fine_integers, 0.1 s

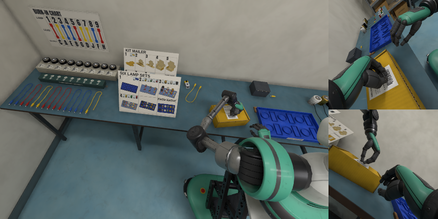R 396 -50 869, 74 16 -65, 63 14 76, 15, tips 15 32 124, 21 62 125, 4 62 126, -13 62 121, -28 64 109. L 484 75 894, 0 0 -100, -22 98 0, 0, tips 15 -39 124, 21 -54 125, 4 -54 125, -12 -55 122, -28 -56 109. Base. Camera -142 527 1746, 58 2 -82, 10 -99 5
39619,-4971,86912,15363,19165,8792,1479,1481,3213,12401,2130,6195,12525,430,6189,12554,-1277,6233,12136,-2783,6414,10948,48444,7465,89388,3407,-31229,-6,24,1489,-3914,12409,2065,-5441,12528,389,-5436,12488,-1229,-5459,12166,-2797,-5647,10896,0,0,0

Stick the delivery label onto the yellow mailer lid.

39652,-4976,86874,15370,19168,8787,1528,1474,3203,12401,2066,6195,12614,429,6181,12556,-1261,6275,12213,-2705,6390,10945,48490,7546,88987,3399,-31214,-15,0,1478,-3893,12402,2063,-5434,12528,357,-5428,12573,-1229,-5400,12170,-2792,-5654,10895,4,2,0
